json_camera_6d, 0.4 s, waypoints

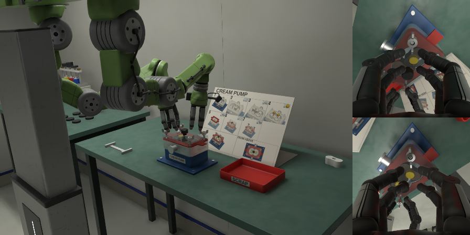R 81 32 1420, -10 95 29, -4 29 -96, 22, tips 18 -19 147, 18 19 147, -18 19 146, -18 -19 146. L -15 40 1464, 24 94 25, 18 -30 94, 21, tips 19 19 147, 18 -19 146, -18 -19 146, -18 18 147. Base. Camera 1465, -7 -96 -29
{"right": {"position": [0.081, 0.032, 1.420], "rotation": [0.994, 0.109, -0.009, -0.040, 0.287, -0.957], "gripper": 0.022, "thumb": [0.018, -0.019, 0.147], "index": [0.018, 0.019, 0.147], "middle": [-0.018, 0.019, 0.146], "ring": [-0.018, -0.019, 0.146]}, "left": {"position": [-0.015, 0.040, 1.464], "rotation": [-0.953, 0.179, 0.245, 0.185, -0.295, 0.937], "gripper": 0.021, "thumb": [0.019, 0.019, 0.147], "index": [0.018, -0.019, 0.146], "middle": [-0.018, -0.019, 0.146], "ring": [-0.018, 0.018, 0.147]}, "base": [0.000, 0.000, 0.000]}

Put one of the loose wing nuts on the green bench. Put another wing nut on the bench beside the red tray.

{"right": {"position": [0.082, 0.053, 1.425], "rotation": [0.994, 0.102, 0.023, -0.008, 0.286, -0.958], "gripper": 0.011, "thumb": [0.018, -0.013, 0.147], "index": [0.018, 0.014, 0.147], "middle": [-0.018, 0.015, 0.146], "ring": [-0.018, -0.014, 0.146]}, "left": {"position": [-0.014, 0.046, 1.467], "rotation": [-0.954, 0.184, 0.238, 0.178, -0.292, 0.940], "gripper": 0.007, "thumb": [0.019, 0.010, 0.147], "index": [0.018, -0.012, 0.146], "middle": [-0.018, -0.012, 0.146], "ring": [-0.018, 0.010, 0.147]}, "base": [0.000, 0.000, 0.000]}
